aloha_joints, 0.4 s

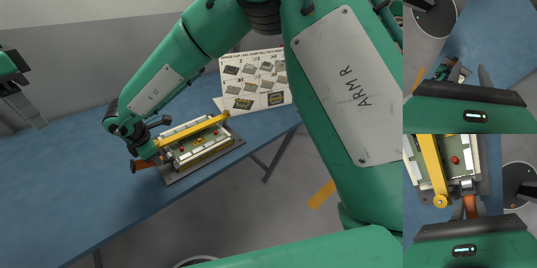R joints 128 -12 -130 98 -55 59 150, 481 78 949, 9 -21 -97, -92 -39 0, 28. L joints 128 57 -93 119 122 -105 -156, 424 264 1202, 0 0 -100, 65 76 0, 41. Torso joints 603. Base. Head -10 45. Camera 135 -11 1396, 69 -13 -71, -17 -98 0
[2.233, 0.998, -1.621, 2.069, 2.134, -1.833, -2.718, 0.37, 2.237, -0.207, -2.261, 1.709, -0.955, 1.023, 2.616, 0.25, 0.603, 0.000, 0.000, 0.000, -0.176, 0.786]

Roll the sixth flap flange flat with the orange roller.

[2.232, 0.992, -1.622, 2.067, 2.134, -1.831, -2.716, 0.37, 2.217, -0.066, -2.240, 1.763, -0.953, 0.952, 2.548, 0.00, 0.603, 0.000, 0.000, 0.000, -0.175, 0.786]
